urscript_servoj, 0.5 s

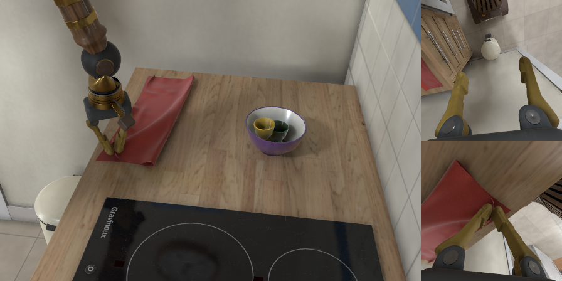R joints 152 15 -37 134 23 -16 -89, 269 -428 27, 0 0 -100, -47 88 0, 2. L joints 151 -10 42 78 -14 -73 46, 428 -40 248, 0 0 -100, 0 100 0, 100. Torso joints 400. Camera -428 -702 640, 77 7 -63, 11 -99 3
servoj([2.6587, 0.2618, -0.6470, 2.3350, 0.3955, -0.2814, -1.5511]) # right
rq_move(250) # right
servoj([2.6272, -0.1739, 0.7369, 1.3677, -0.2467, -1.2755, 0.7970]) # left
rq_move(0) # left
set_torso([0.400])

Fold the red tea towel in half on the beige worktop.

servoj([2.6473, 0.2795, -0.6376, 2.3363, 0.3956, -0.2573, -1.5525]) # right
rq_move(255) # right
